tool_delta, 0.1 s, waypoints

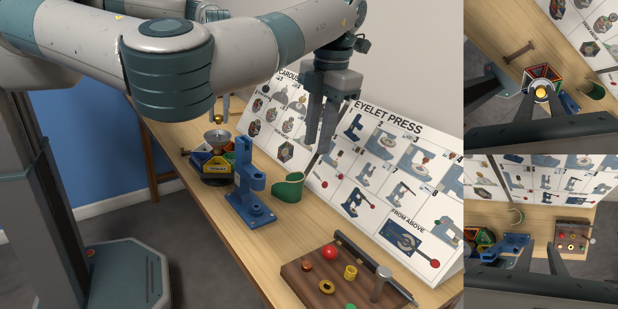R 186 316 573, 0 100 0, 41 0 -91, 34. L -36 374 834, 0 100 1, 99 0 -12, 30. Base. Camera 574, 0 52 86, 100 -1 0

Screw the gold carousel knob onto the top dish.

R500499500500500502500 L482499514500500499492 B500500500
